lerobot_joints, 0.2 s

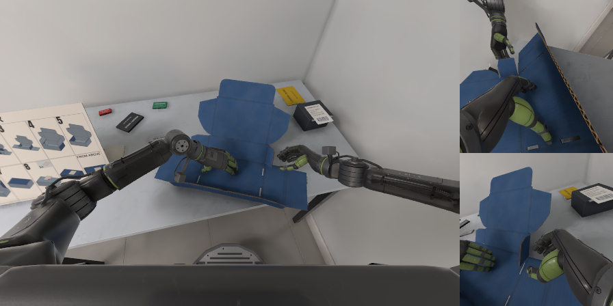R joints 58 70 -98 110 1 -8 134, 439 -192 867, 4 77 -64, 99 -13 -9, 36, tips 15 21 124, 21 72 125, 4 73 125, -13 73 122, -27 75 109. L joints 41 33 -62 95 75 -57 -52, 425 41 814, 14 -5 -99, 8 100 -4, 96, tips 15 16 120, 21 -101 125, 5 -106 126, -13 -107 122, -28 -104 102. Torso joints 460. Base. Head 0 55. Camera 93 -1 1418, 57 0 -82, 0 -100 0
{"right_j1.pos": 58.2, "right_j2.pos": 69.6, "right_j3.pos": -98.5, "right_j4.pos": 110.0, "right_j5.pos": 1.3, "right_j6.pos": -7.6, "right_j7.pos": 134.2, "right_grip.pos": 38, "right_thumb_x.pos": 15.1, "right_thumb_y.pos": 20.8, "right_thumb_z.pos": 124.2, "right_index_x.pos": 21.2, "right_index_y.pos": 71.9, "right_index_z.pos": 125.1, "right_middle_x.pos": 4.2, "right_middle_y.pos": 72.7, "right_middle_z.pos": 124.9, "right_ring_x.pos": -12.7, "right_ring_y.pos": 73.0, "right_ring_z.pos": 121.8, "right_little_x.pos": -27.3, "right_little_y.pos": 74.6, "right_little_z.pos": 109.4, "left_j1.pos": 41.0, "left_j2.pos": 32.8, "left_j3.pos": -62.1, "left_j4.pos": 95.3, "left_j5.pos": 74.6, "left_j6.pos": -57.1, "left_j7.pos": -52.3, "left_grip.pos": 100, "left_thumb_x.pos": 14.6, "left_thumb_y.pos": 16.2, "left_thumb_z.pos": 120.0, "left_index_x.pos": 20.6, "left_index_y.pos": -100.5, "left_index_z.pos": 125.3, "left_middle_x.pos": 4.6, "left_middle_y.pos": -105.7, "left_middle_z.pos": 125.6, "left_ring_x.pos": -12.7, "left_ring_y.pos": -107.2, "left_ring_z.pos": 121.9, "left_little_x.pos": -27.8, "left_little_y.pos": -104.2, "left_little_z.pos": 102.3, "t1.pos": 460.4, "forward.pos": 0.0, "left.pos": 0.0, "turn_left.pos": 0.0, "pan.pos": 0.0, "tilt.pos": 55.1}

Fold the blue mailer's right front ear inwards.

{"right_j1.pos": 58.8, "right_j2.pos": 70.1, "right_j3.pos": -99.2, "right_j4.pos": 110.4, "right_j5.pos": 1.0, "right_j6.pos": -7.5, "right_j7.pos": 133.4, "right_grip.pos": 35, "right_thumb_x.pos": 15.0, "right_thumb_y.pos": 23.8, "right_thumb_z.pos": 124.2, "right_index_x.pos": 21.2, "right_index_y.pos": 69.9, "right_index_z.pos": 125.1, "right_middle_x.pos": 4.3, "right_middle_y.pos": 70.7, "right_middle_z.pos": 124.9, "right_ring_x.pos": -12.7, "right_ring_y.pos": 69.0, "right_ring_z.pos": 121.8, "right_little_x.pos": -27.3, "right_little_y.pos": 72.7, "right_little_z.pos": 109.4, "left_j1.pos": 41.2, "left_j2.pos": 32.3, "left_j3.pos": -63.2, "left_j4.pos": 94.6, "left_j5.pos": 72.6, "left_j6.pos": -57.8, "left_j7.pos": -51.4, "left_grip.pos": 93, "left_thumb_x.pos": 14.7, "left_thumb_y.pos": 16.0, "left_thumb_z.pos": 119.8, "left_index_x.pos": 22.4, "left_index_y.pos": -90.5, "left_index_z.pos": 127.3, "left_middle_x.pos": 4.5, "left_middle_y.pos": -106.7, "left_middle_z.pos": 125.7, "left_ring_x.pos": -12.6, "left_ring_y.pos": -106.7, "left_ring_z.pos": 121.9, "left_little_x.pos": -27.8, "left_little_y.pos": -104.0, "left_little_z.pos": 102.1, "t1.pos": 460.2, "forward.pos": -0.1, "left.pos": 0.0, "turn_left.pos": 0.0, "pan.pos": 0.0, "tilt.pos": 55.1}
